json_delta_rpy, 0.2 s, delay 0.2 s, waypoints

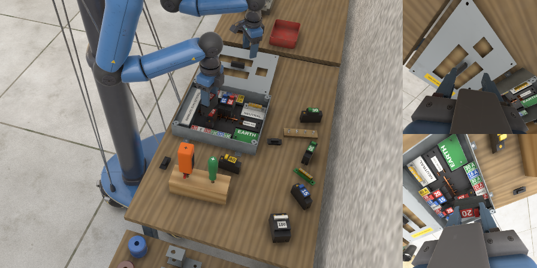R 253 -201 174, 0 -1 -100, -57 -82 0, 43. L 435 117 123, 0 0 -100, 29 -96 0, 60. Base. Camera 189 -1118 1102, 2 63 -78, 100 -4 0

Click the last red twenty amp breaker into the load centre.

{"right": {"position": {"x": -34.7, "y": 35.4, "z": -24.0}, "rotation": {"roll": 0.4, "pitch": 0.2, "yaw": 14.2}, "grip": 0.35}, "left": {"position": {"x": 0.6, "y": -0.4, "z": -0.7}, "rotation": {"roll": -0.1, "pitch": -0.4, "yaw": 0.0}}, "base": {"forward": -0.3, "left": 0.1, "turn_left": 0.0}}
